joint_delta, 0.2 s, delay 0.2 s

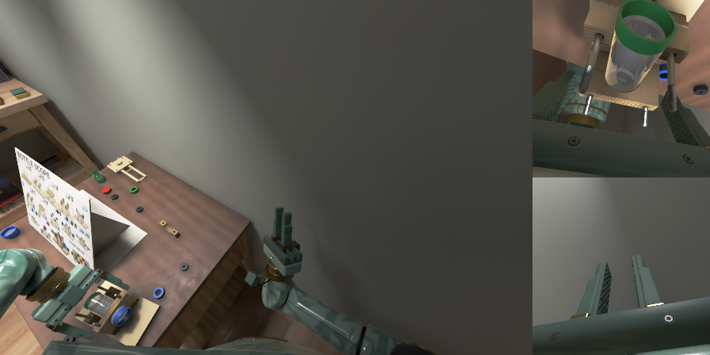R joints 14 6 -63 73 -104 -105 95, 376 -22 1037, 60 0 80, -71 -46 53, 26. L joints -24 38 24 101 119 -127 -70, 197 407 851, -16 -54 -82, 96 -27 -1, 97. Torso joints 410. Base. Head 3 48. Camera 122 4 1446, 67 3 -74, 5 -100 0

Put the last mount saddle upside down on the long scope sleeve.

R500501500502500501499500 L488585503581545537662503 B500500500
